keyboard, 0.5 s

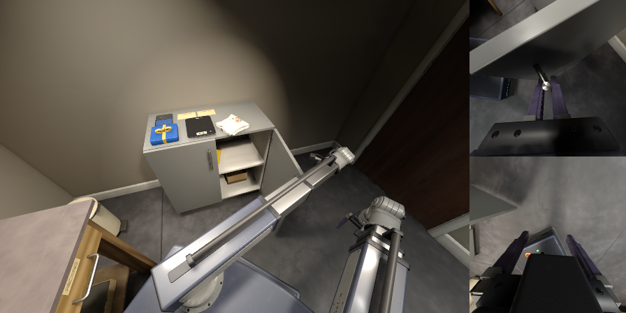R 481 703 235, 0 100 0, 50 0 -87, 80. L 357 677 504, -44 89 13, 27 0 96, 12. Camera 1377, 0 70 71, 100 0 0

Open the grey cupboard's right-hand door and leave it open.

L> d50 w20 x5
